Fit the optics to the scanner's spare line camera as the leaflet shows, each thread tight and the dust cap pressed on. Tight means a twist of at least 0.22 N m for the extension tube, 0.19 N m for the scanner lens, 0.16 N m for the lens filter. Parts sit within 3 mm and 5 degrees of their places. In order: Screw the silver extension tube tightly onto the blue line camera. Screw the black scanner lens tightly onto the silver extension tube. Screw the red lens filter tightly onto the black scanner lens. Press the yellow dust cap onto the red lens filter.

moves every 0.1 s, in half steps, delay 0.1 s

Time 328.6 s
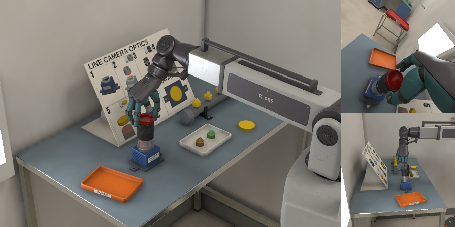C531 R474729631500600500422500437064t515508622i524587623m506587623r492531578l482533570e512680634

R501500502500492500500
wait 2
Rt500501500i500502500m500498500
Rt500505500i500498500m500495500
Ri500498500m500495500
Ri500496500m500495500
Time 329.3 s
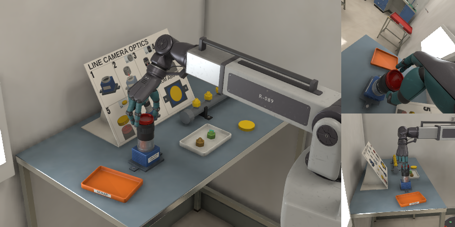C531 R474729631500600500426500433062t515509622i524588623m506585623r492531578l482533570e511680635

Ri500496500m500495500
Rt500501500i500496500m500495500
Rt500502500i500496500m500495500
R498500501t500503500i500497500m500494500
Rt500503500i500497500m500494500
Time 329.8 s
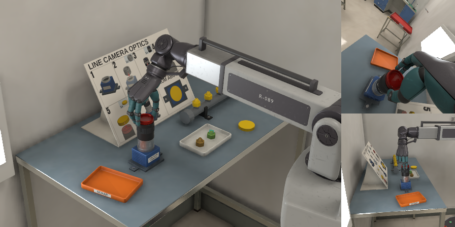C531 R474729631500600500426500433050t515514622i524581623m506577623r492531578l482533570e511680635

Rt500499500i500497500m500500499
Ri500497500
Ri500496500
Ri500495500
Ri500494500
Rt500508499i500496500m500498500r500500499
Rt501516497i499493499m500494499r500499496l501499497
Rt501521495i499490498m500491498
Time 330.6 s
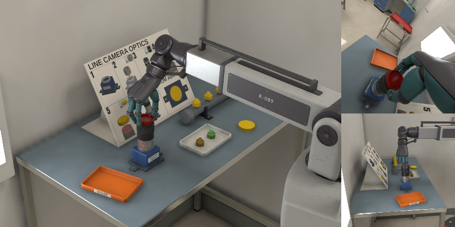C531 R474729630500600500426500433047t515514622i524575623m506576622r492531578l482533570e510680635

Rt502519496r500499496l502499496
Rt502520496i499488498m499490498r500499496l502500496
Rr500499496l502500496
Rr500499496l501499496
Rm500491498r500499496l500499496
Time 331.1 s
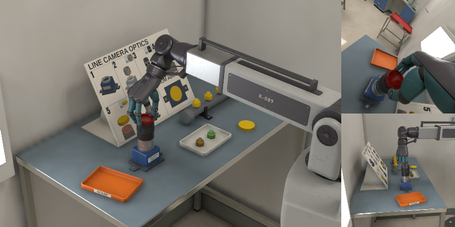C531 R474729631500600500426500433045t515515622i524575623m506575623r492530572l484531563e511680635

R501500502500506500500
R501500502500512500500r500499496l500500497
R498502501500516500500r500499496
R498502501500520500500
R498502501500526500500t503520496r500500496l500501498
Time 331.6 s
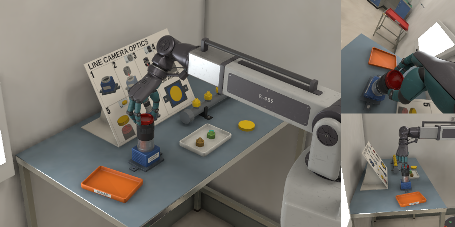C531 R474729631500600500419500441045t514515622i524575623m506575623r492528567l483531558e512680634

R498502501500532500500
R498500501500534500500
R500500500500534500500
R500502500500534500500
R498502501500532500500
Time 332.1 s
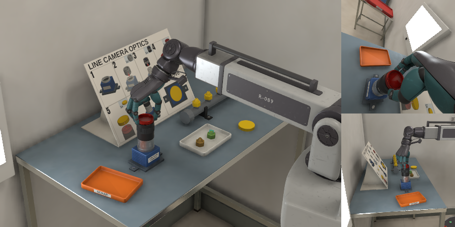C531 R474729631500600500405500468045t514515622i524575623m506575623r492528564l483531556e517680628

R498500501500532500500
R498500501500534500500
R498502501500534500500
R498502501502534499500t505521496i498489499r500501498
R498502501502534499500
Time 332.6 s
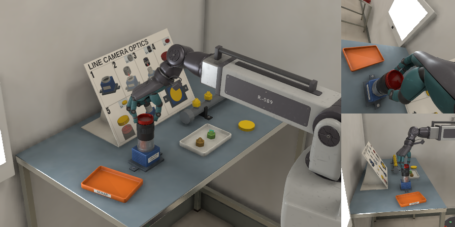C531 R474729631500600499400500499045t514515622i524575623m506574623r492528564l483531556e520680620

R498502501500534500500
R498502499500534500500
R498502499500534500500
R498500501500534500500
R498500501500534500500
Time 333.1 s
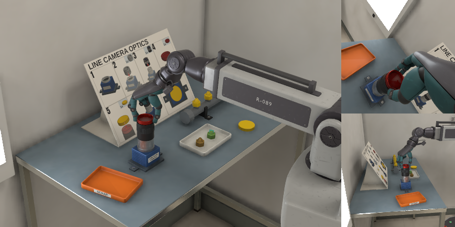C531 R474729631500600500405500532045t515515622i524575623m506574623r492529563l483532556e521680612

R498500501500534500500
R498500501502534499500
R498502499502534499500
R498502499500534500500
R498500501500534500500
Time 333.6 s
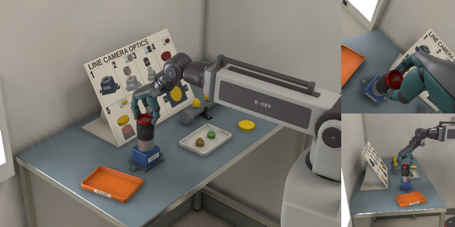C531 R474729631500600500420500560045t515515622i524575623m506574623r492529563l483532556e520680605

R498500501500532500500
R496502501500528500500
R496502501499522498500
R498500501499518498500
R496502499500514500500
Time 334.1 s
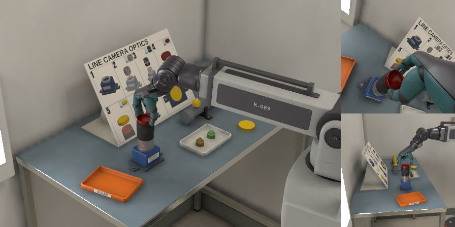C531 R474729631500600500439500579045t515515622i524575623m506574623r492529563l483532556e516680600

R496502499500508500500
hold
hold
R496500501500506500500
R496500501500512500500
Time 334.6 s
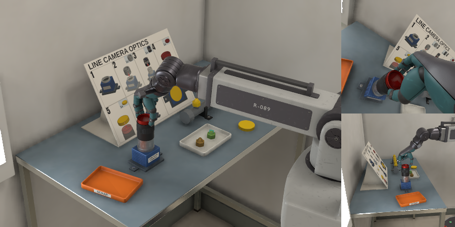C531 R474729631500600500443500582045t514515622i523575623m506574623r492529563l483532556e515680599

R498502501500516500500
R498502501500520500500
R496502499499526498500
R496502499499532498500
R498500501500534500500
